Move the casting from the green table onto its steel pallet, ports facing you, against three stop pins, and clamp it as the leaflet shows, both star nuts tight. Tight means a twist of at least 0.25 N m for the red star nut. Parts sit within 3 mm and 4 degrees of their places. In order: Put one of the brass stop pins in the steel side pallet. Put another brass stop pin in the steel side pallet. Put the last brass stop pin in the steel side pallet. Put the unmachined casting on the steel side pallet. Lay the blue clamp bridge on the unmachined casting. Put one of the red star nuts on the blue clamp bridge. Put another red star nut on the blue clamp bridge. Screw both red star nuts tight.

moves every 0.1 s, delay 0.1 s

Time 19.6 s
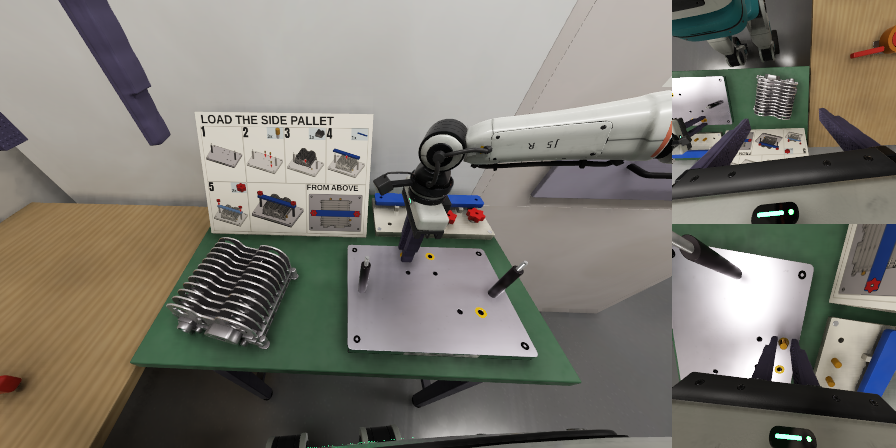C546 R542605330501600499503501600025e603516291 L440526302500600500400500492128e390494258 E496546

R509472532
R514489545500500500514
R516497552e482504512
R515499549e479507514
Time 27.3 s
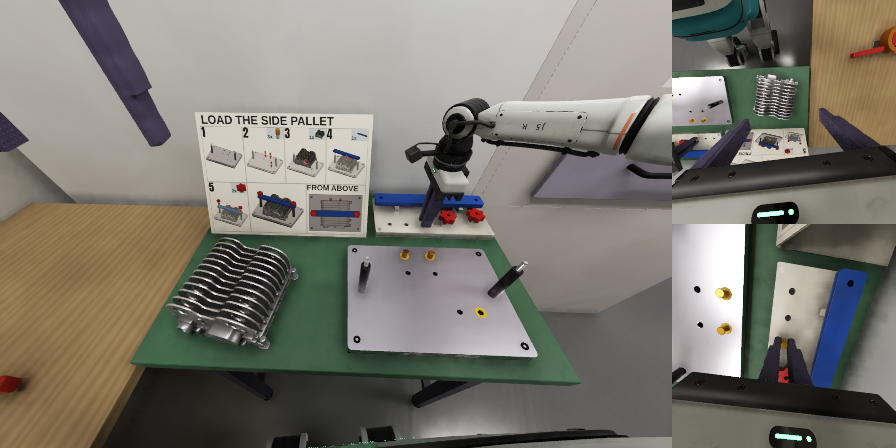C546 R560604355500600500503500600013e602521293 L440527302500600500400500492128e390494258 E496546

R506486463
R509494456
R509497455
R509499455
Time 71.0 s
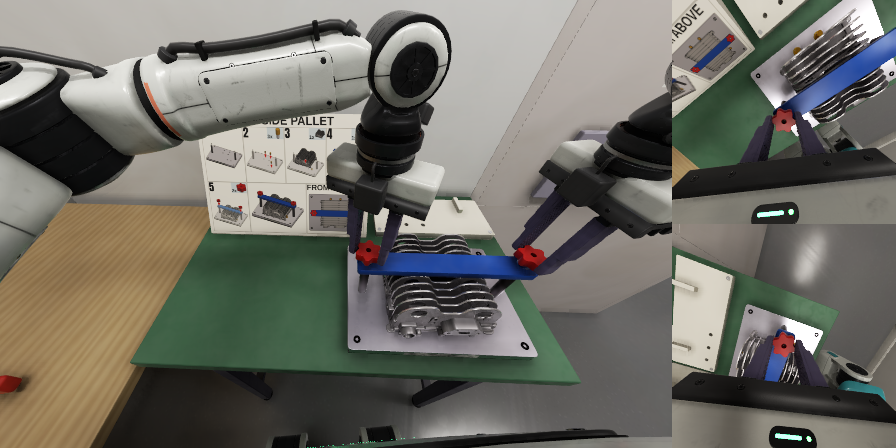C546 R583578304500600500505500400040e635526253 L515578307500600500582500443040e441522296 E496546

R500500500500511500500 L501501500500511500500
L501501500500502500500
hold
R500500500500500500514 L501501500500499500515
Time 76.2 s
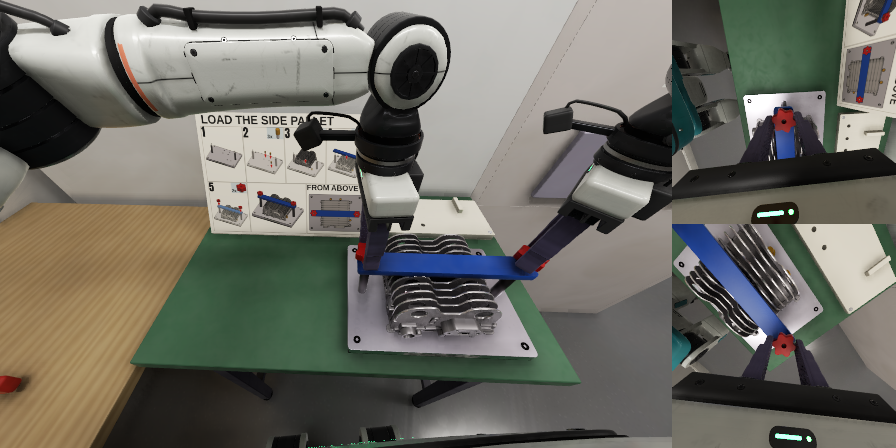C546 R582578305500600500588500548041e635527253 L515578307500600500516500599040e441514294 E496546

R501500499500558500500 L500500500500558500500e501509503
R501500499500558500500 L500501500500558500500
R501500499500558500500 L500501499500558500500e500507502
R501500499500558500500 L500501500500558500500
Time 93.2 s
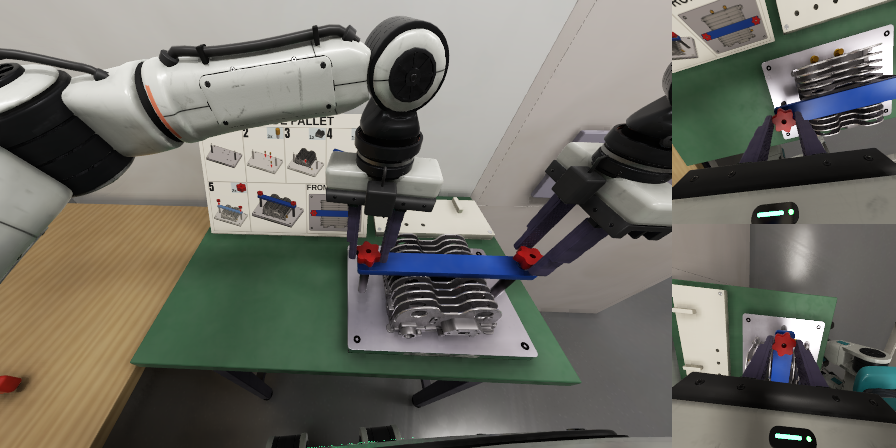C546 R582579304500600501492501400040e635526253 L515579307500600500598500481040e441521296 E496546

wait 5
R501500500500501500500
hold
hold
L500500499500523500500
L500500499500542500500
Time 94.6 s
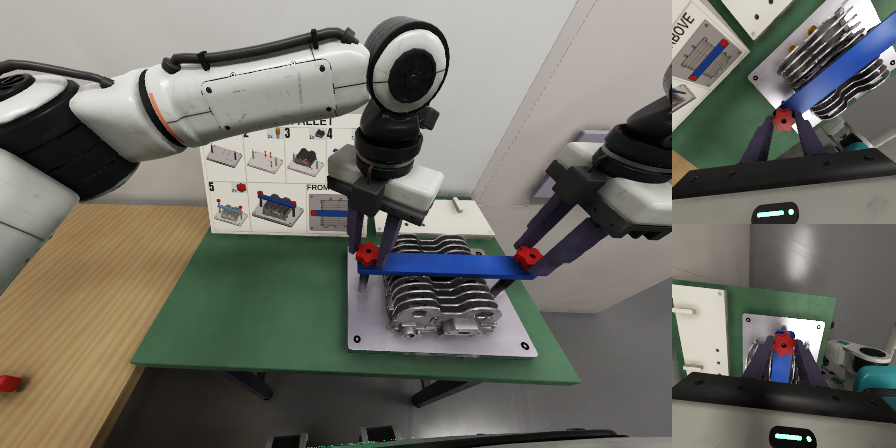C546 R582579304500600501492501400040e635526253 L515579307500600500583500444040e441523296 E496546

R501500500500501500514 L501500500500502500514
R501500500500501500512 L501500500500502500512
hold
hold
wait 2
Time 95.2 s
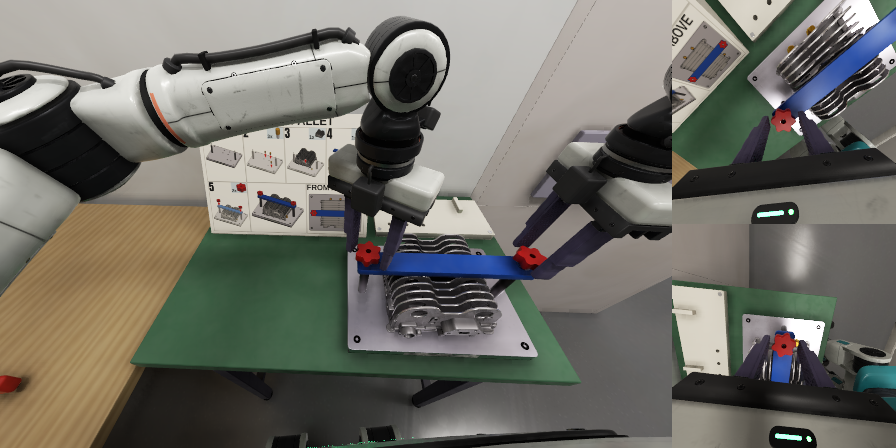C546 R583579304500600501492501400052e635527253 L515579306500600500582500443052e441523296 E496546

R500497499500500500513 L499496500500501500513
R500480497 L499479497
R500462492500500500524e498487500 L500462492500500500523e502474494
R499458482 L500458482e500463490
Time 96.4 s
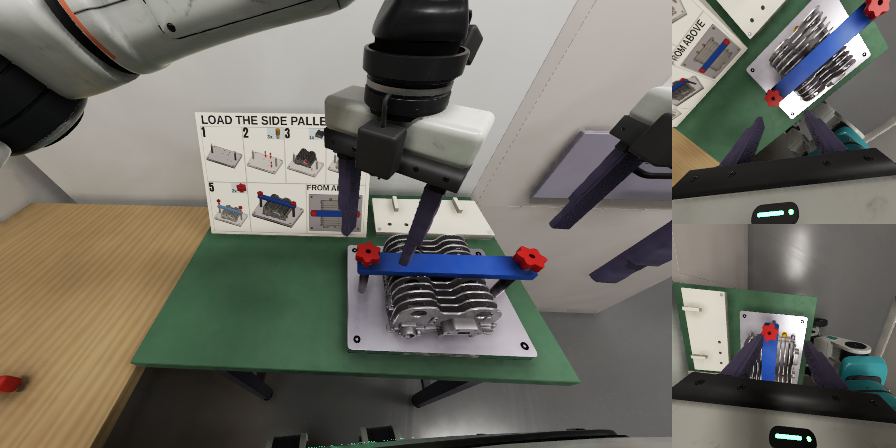C546 R583561296500600501492501400076e635522251 L515560298500600500582500442075e442510292 E496546

hold
hold
hold
hold
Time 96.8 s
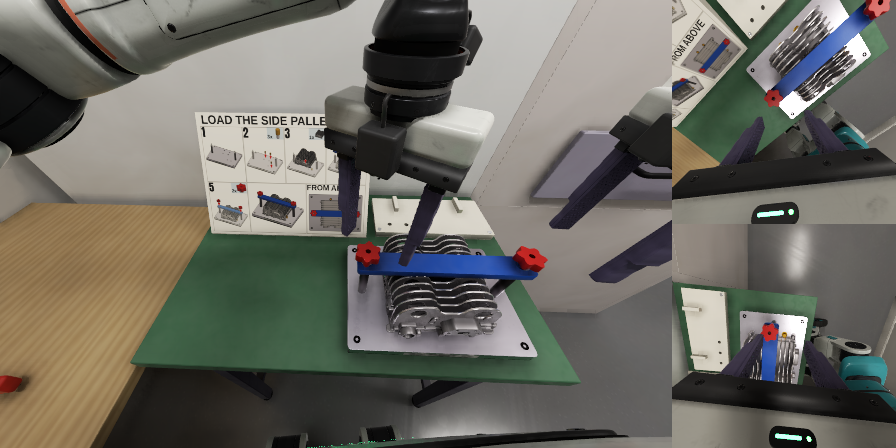C546 R583561296500600501492501400076e635522251 L515560298500600500582500442075e442510292 E496546

hold
hold
hold
hold
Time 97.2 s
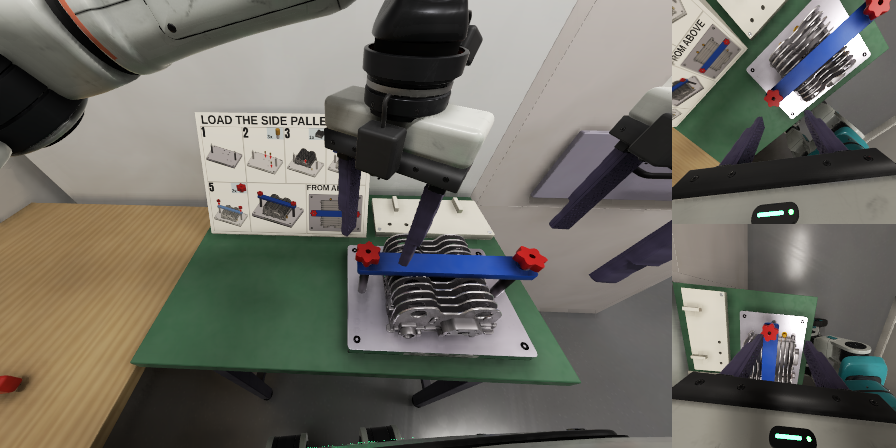C546 R583561296500600501492501400076e635522251 L515560298500600500582500442075e442510292 E496546

done
